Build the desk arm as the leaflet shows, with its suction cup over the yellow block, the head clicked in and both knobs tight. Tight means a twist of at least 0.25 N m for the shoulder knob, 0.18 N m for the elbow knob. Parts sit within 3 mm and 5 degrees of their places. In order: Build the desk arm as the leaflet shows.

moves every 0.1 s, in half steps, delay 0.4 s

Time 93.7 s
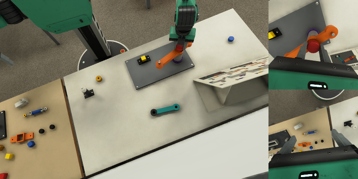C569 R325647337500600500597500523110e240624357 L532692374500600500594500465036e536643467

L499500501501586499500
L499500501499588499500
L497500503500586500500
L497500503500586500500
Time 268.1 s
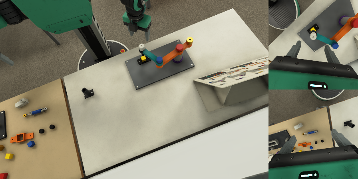C569 R325647337500600500597500523110e240624357 L483661376500600499589499454073e537633447

hold
L500498503
hold
hold
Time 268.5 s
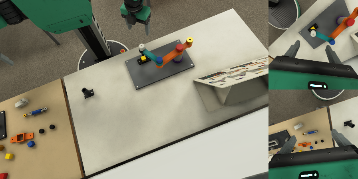C569 R325647337500600500597500523110e240624357 L483654376501600500589499454080e537630444

hold
hold
hold
hold
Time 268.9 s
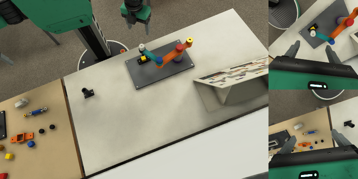C569 R325647337500600500597500523110e240624357 L483654376501600500589499454080e537630444

hold
hold
hold
hold
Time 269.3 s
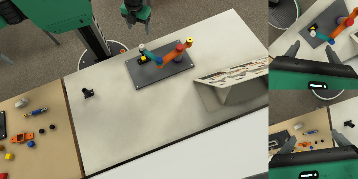C569 R325647337500600500597500523110e240624357 L483654376501600500589499454080e537630444

done
